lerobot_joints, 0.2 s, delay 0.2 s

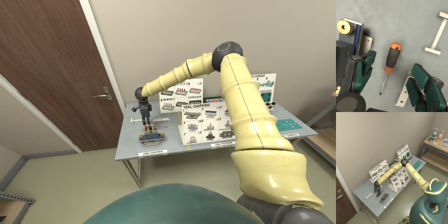R joints 111 20 52 98 -72 -58 -17, 743 -6 124, 0 0 -100, 99 -11 0, 70. Torso joints 776. Camera 132 -21 750, 71 -18 -68, -24 -97 0
{"j1.pos": 110.8, "j2.pos": 19.8, "j3.pos": 51.6, "j4.pos": 98.1, "j5.pos": -72.0, "j6.pos": -58.0, "j7.pos": -17.1, "grip.pos": 62, "t1.pos": 776.1}

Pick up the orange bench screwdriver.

{"j1.pos": 108.7, "j2.pos": 19.2, "j3.pos": 50.7, "j4.pos": 97.0, "j5.pos": -74.0, "j6.pos": -56.3, "j7.pos": -16.6, "grip.pos": 62, "t1.pos": 777.0}
